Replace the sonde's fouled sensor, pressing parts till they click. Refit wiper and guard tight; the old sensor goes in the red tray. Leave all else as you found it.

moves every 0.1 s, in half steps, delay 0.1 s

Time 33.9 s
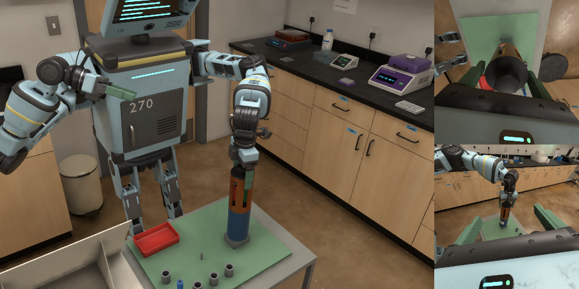C531 R450602484595533503514466407110e353647474 L529670482500600500523500403087e540609558

L500500500500608500500
L500500500502608501500
L500500500502608501500
L500500500500608500500
L500502500500608500500
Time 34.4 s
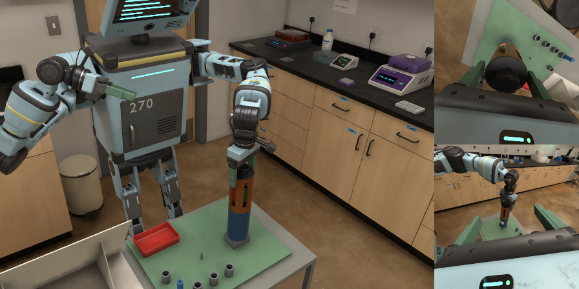C531 R450602484595533503514466407110e353647474 L528670482500600500430500429087e541611558

L500500500502608501500e500500500
L500500500502608501500
L500500500500608500500
L500500500500610500500
L502500501500608500500
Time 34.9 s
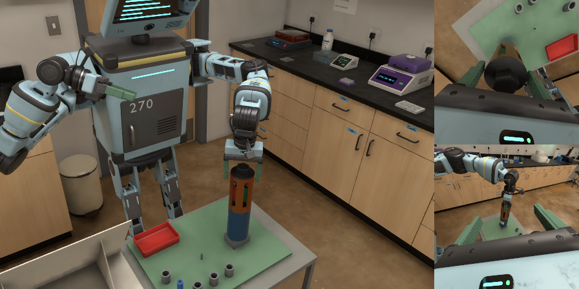C531 R450602484595533503514466407110e353647474 L528670482500600500402500521087e542612558

L500500500500608500500
L500500500503608500500
L498500499503608500500
L498500499502606501500
L500500500502608501500
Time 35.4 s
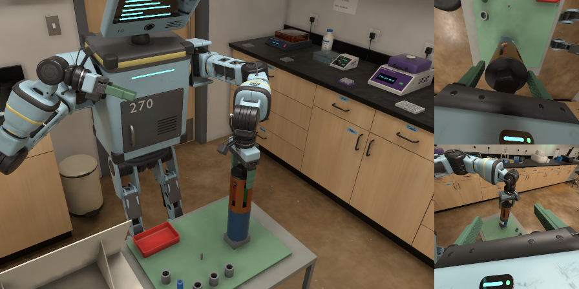C531 R450602484595533503514466407110e353647474 L528670482500600500466500594087e542614558

L502500501500608500500
L500500500500608500500
L500500500502610501500
L500500500502606501500
L500502500502586501500
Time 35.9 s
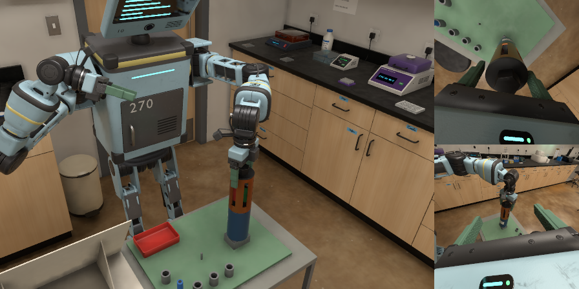C531 R450602484595533503514466407110e353647474 L528670482500600500561500580087e542616558

L500502500500560500500
L500500500500534500500
hold
hold
L500500500500500500475
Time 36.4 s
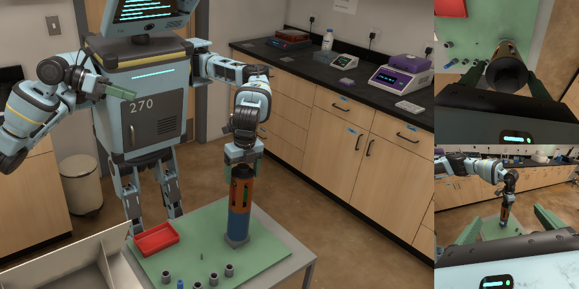C531 R450602484595533503514466407110e353647474 L529670482500600500591500542087e542616558

hold
L500500500
hold
hold
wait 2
L498500499500472500500
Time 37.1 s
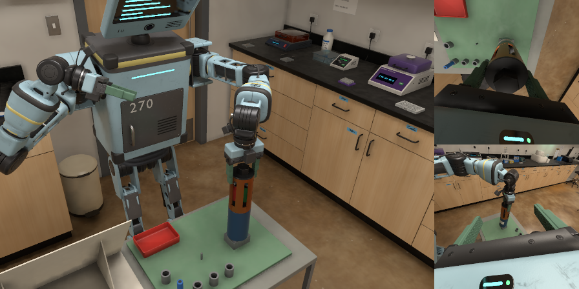C531 R450602484595533503514466407110e353647474 L529670482500600500591500541076e542616558

L498500499500442500500
L500500500500416500500e497490500
L500500500498402499500
L500500500498394499500
L500500500498392499500
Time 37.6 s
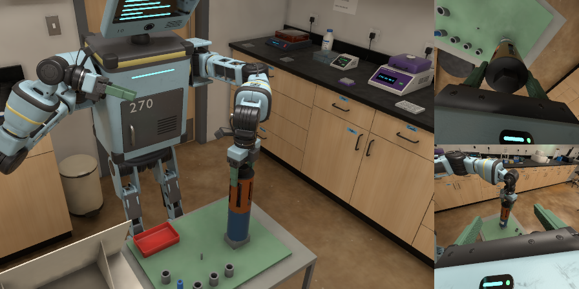C531 R450602484595533503514466407110e353647474 L529670482500600500554500584076e542615558

L498500499498392499500
L498500499498390499500
L500500500498390499500
L500500500498390499500
L501500498498392499500
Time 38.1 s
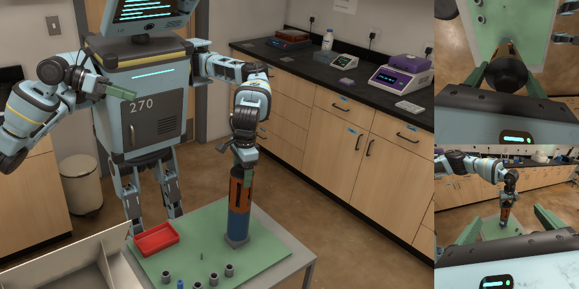C531 R450602484595533503514466407110e353647474 L528670482500600500458500591076e542614558

L501500498498392499500
L500500500498392499500e499486502
L500500500500390497500
L500500500500390497500
L500500500500392497500
